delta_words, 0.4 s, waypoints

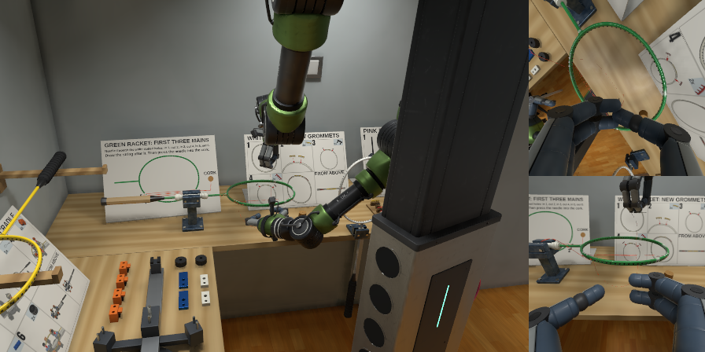R 22 649 1121, -19 24 95, 97 -10 22, 29, tips 0 -23 130, 12 22 131, -12 22 131. L 32 573 1316, -12 97 -21, 46 24 86, 0, tips 0 3 129, 12 -4 131, -12 -4 131. Base. Camera 1561, 1 42 91, 100 -3 0

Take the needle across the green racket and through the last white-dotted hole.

R right 0 open 1t500500499i500500500m500500499 L right 28 down 65 near 25 ccw 1t500497498i500503498m500503498 B500500500
